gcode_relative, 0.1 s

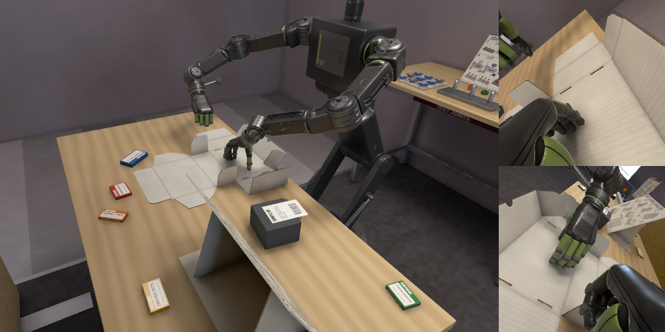R 532 -195 92, 3 10 -99, 9 99 10, 6, tips 16 16 107, 20 31 83, 6 43 74, -10 40 66, -22 39 59. L 474 -12 16, 1 -1 -100, -16 99 -1, 80, tips 15 3 124, 21 -93 126, 4 -91 124, -12 -95 122, -28 -95 107. Base. Camera 1045 998 729, -44 -72 -53, -87 50 3

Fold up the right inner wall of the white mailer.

T1 G91 G1 X-9.6 Y-20.6 Z-1.0 A-1.4 B-0.1 C0.8 S6.2
T2 G91 G1 X0.0 Y0.0 Z0.0 A0.0 B0.0 C0.0 S78.7
